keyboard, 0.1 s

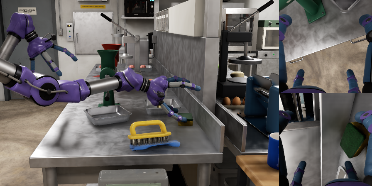R 201 322 1273, 92 37 13, -35 66 66, 182, tips 0 -101 179, 100 0 179, 0 100 179, -100 0 179. L -411 217 1444, 49 85 16, 39 -5 -92, 195, tips 0 110 179, 110 0 179, 0 -110 179, -110 0 179. Camera 1308, 0 22 98, 100 0 0

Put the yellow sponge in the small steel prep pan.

R> d4 f6 x7 middle 0 -1 0
